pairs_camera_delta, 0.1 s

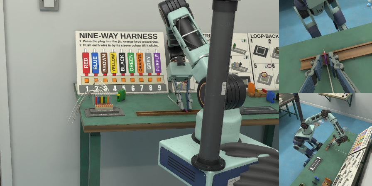R 184 51 1581, 11 92 -38, -97 2 -23, 20. Base. Camera 520, 5 -96 -28

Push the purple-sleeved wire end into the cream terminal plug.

position x=+0 y=-1 z=+0 rotation rx=+0.1 ry=+0.0 rz=+0.0 grip=-20 | base forward=+0 left=+0 turn_left=+0.0
